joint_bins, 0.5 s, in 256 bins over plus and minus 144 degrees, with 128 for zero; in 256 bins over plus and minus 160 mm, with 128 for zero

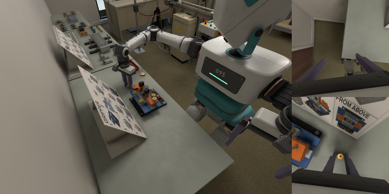R joints 103 71 -100 97 94 -92 6, 446 -415 15, 0 0 -100, 34 -94 0, 34. L joints 136 62 -100 112 -58 110 -113, 346 293 207, 0 0 -100, 23 -97 0, 128. Torso joints 264. Base. Camera 684 266 651, -32 -60 -73, -85 52 -5

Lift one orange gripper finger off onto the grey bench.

132 127 128 127 130 125 125 114 128 128 128 128 128 128 128 255 129 128 128 128
